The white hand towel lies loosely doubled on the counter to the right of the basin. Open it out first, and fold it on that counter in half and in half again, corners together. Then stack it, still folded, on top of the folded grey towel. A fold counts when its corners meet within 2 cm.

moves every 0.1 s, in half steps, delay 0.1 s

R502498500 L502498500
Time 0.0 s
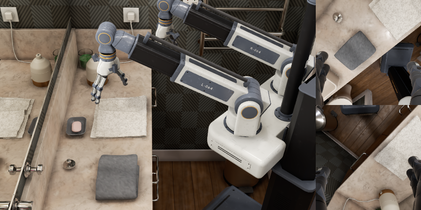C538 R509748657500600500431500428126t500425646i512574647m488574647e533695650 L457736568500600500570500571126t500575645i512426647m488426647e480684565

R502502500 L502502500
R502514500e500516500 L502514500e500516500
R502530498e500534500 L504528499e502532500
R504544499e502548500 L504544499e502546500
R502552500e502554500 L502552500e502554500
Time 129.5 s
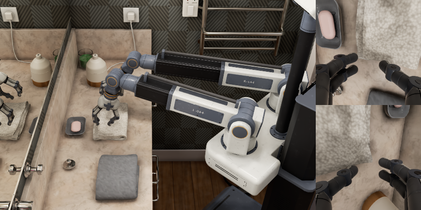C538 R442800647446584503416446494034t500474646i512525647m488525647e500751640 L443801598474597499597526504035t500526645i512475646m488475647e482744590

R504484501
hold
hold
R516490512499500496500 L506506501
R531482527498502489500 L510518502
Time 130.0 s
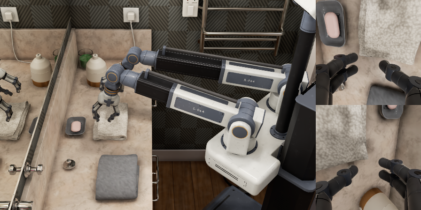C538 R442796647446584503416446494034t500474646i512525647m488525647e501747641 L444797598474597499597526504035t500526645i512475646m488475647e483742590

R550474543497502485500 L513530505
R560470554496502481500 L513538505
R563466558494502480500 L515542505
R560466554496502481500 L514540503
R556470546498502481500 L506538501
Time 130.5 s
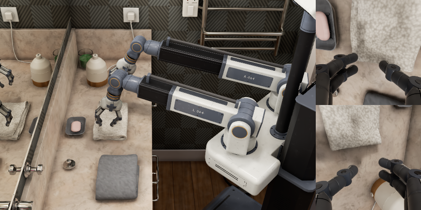C538 R456790659459591501409459497034t500474646i512525647m488525647e506737654 L446807599475597499597525504035t500526645i512475646m488475647e486750591

R549472541499502484500 L496534501
R542476535501500486500 L486528499
R540476535502500488500 L478518497
R538476533502500488500 L474508499
R538478533502500488500 L469500500
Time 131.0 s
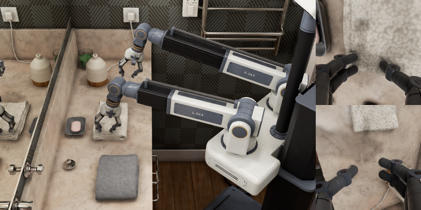C538 R468784669470596501404470498034t500474646i512525647m488525647e510730661 L443815599475597499597525504035t500526645i512475646m488475647e481756591

R533482529504500491500 L472496498
R528484522503500495500 L476496499
R518490512 L488496499
hold
hold
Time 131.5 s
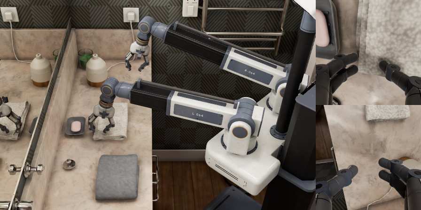C538 R474781675476597503403476497034t500474646i512525647m488525647e512727664 L437815599475597499597525504035t500526645i512475646m488475647e476756591

hold
L502500500
L500504500
L496502499
L492498498
L488496499
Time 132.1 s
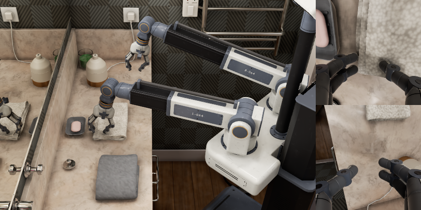C538 R474781675476597503403476497034t500474646i512525647m488525647e512727665 L436816599475597499597525504035t500527645i512475646m488475647e475756591

R502496500 L488498499
L492498498
Lt500499500
hold
hold
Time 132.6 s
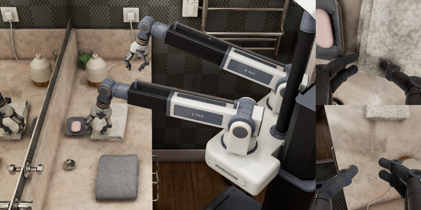C538 R474781675476597503403476497034t500474646i512525647m488525647e512727665 L434816599475597499597525504034t500526645i512475646m488475647e473756591

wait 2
L509476498
L519458496
L550462494
L580478490
L586488490t500501500
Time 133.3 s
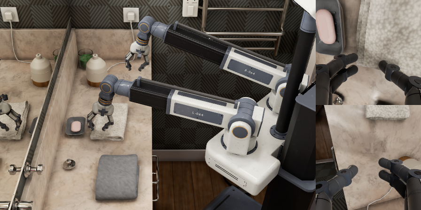C538 R474781675476597503403476497034t500474646i512525647m488525647e512727665 L441810598474597499597526504034t500526645i512475646m488475647e482752590

L571498491
L542516495
L517528497
L492522500
L480508500
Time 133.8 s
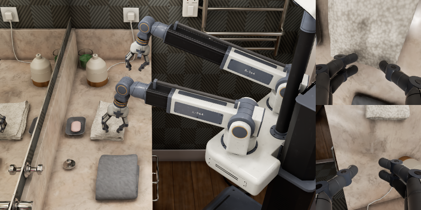C538 R474781675476597503403476497034t500474646i512525647m488525647e512727665 L453813596474597499597526504035t500526645i512475646m488475647e491755588

L484500499
hold
hold
hold
L502502500
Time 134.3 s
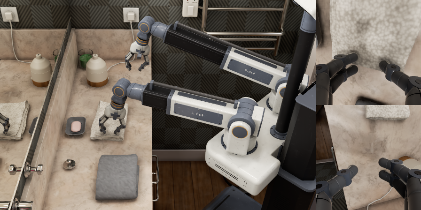C538 R474781675476597503403476497034t500474646i512525647m488525647e512727665 L450814596475597499597526504035t500526645i512475646m488475647e489755588

L502504500
L498502500
L492498498
L490498498
L490498500
